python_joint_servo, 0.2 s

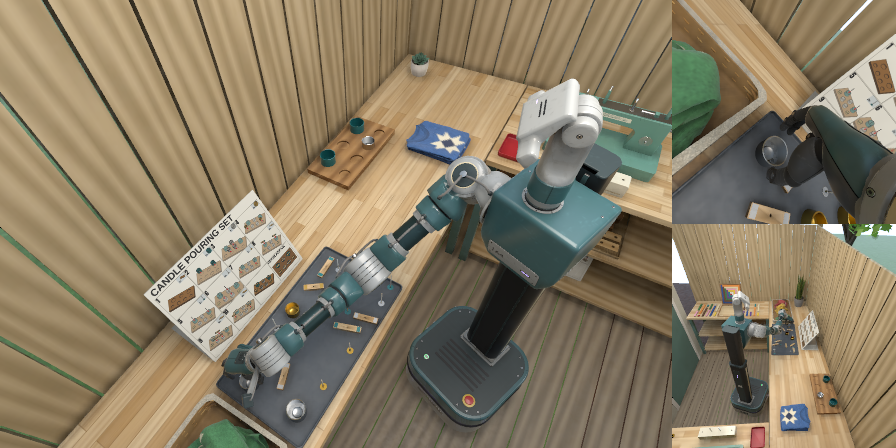R joints 53 11 -20 46 -10 -78 64, 732 -270 61, 0 1 -100, 57 -82 -1, 65, tips 15 7 124, 23 86 126, 6 87 126, -10 40 66, -21 40 59. Torso joints 697. Base. Camera 707 204 1187, -34 -51 -79, -78 62 -6
arm.servo_j([0.918, 0.189, -0.356, 0.803, -0.172, -1.355, 1.114])
arm.gripper.move(0.065)
arm.move_thumb(0.015, 0.007, 0.124)
arm.move_index(0.023, 0.086, 0.126)
arm.move_middle(0.006, 0.087, 0.126)
arm.move_ring(-0.010, 0.040, 0.066)
arm.move_little(-0.021, 0.040, 0.059)
torso.move(0.697)
base.move(0.000, 0.000, 0.000)

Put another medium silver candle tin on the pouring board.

arm.servo_j([0.909, 0.181, -0.359, 0.760, -0.183, -1.307, 1.135])
arm.move_thumb(0.015, 0.006, 0.124)
arm.move_little(-0.022, 0.040, 0.058)
